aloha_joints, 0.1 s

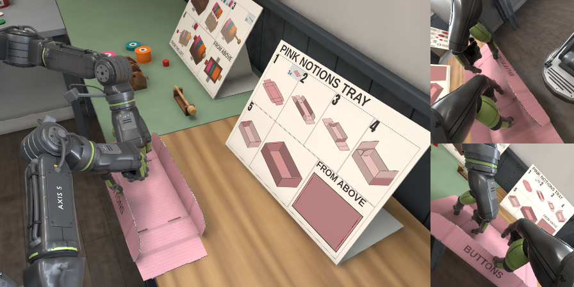R joints 39 25 -65 124 5 -93 62, 424 -29 843, 17 3 -98, 97 15 17, 30, tips 14 17 124, 15 79 126, 6 43 74, -10 40 66, -22 39 59. L joints 57 34 -69 95 81 -70 -39, 442 79 801, 1 14 -99, 1 99 14, 38, tips 15 -8 124, 16 -78 126, 6 -44 74, -10 -40 66, -22 -39 60. Torso joints 386. Base. Camera 339 -647 1446, 32 70 -64, 91 -42 0
[0.994, 0.600, -1.197, 1.653, 1.411, -1.221, -0.678, 0.40, 0.015, -0.008, 0.124, 0.016, -0.078, 0.126, 0.006, -0.044, 0.074, -0.010, -0.040, 0.066, -0.022, -0.039, 0.060, 0.675, 0.428, -1.131, 2.169, 0.094, -1.618, 1.077, 0.31, 0.014, 0.017, 0.124, 0.015, 0.079, 0.126, 0.006, 0.043, 0.074, -0.010, 0.040, 0.066, -0.022, 0.039, 0.059, 0.386, 0.000, 0.000, 0.000]

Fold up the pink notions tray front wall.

[0.988, 0.597, -1.215, 1.644, 1.388, -1.228, -0.675, 0.42, 0.015, -0.008, 0.124, 0.015, -0.083, 0.126, 0.006, -0.044, 0.074, -0.010, -0.040, 0.067, -0.022, -0.039, 0.060, 0.713, 0.374, -1.119, 2.185, 0.136, -1.723, 1.079, 0.30, 0.013, 0.018, 0.124, 0.015, 0.080, 0.126, 0.006, 0.044, 0.074, -0.010, 0.041, 0.066, -0.021, 0.040, 0.060, 0.385, 0.000, 0.000, 0.000]
